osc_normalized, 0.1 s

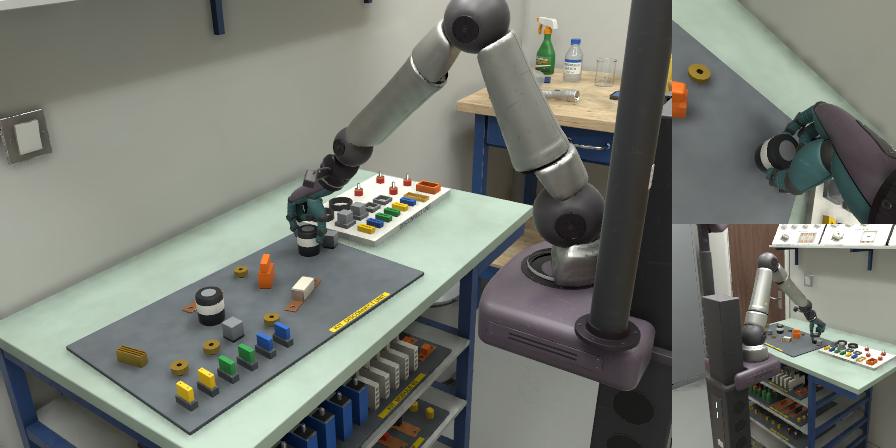R 576 64 50, 0 0 -100, 100 1 0, 27, tips 15 18 124, 15 75 125, 6 44 65, -10 40 58, -21 40 53. Base. Camera -256 1037 654, 56 -72 -41, -80 -60 -4

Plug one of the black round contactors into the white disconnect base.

[0.000, 0.000, 0.000, 0.000, 0.000, 0.000, 0.76, 0.000, 0.000, 0.000, 0.000, 0.000, 0.000, 0.000, 0.000, 0.000, 0.000, 0.000, 0.000, 0.000, 0.000, 0.000, 0.000, 0.000, 0.000]
